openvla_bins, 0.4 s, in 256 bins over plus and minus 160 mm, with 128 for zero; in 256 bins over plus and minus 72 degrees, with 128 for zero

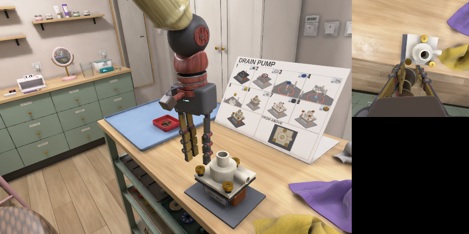R 57 90 562, 12 90 42, 75 19 -63, 33. Camera 466, -11 -90 -42

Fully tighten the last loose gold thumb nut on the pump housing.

125 133 134 129 133 130 63
